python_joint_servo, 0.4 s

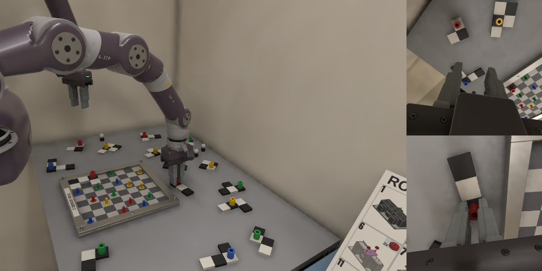R joints -19 75 11 57 -1 37 -77, 541 -23 23, 1 0 -100, -99 -11 -1, 16. L joints 30 15 30 113 0 22 4, 333 349 202, 0 0 -100, 57 -82 0, 36. Torso joints 820. Base. Camera 132 -739 533, 53 75 -39, 83 -55 7
right.servo_j([-0.334, 1.306, 0.197, 0.987, -0.010, 0.645, -1.336])
right.gripper.move(0.016)
left.servo_j([0.531, 0.269, 0.516, 1.970, 0.005, 0.381, 0.077])
left.gripper.move(0.036)
torso.move(0.820)
base.move(0.000, 0.000, 0.000)

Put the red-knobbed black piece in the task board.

right.servo_j([-0.336, 1.242, 0.208, 1.034, -0.010, 0.650, -1.330])
right.gripper.move(0.000)
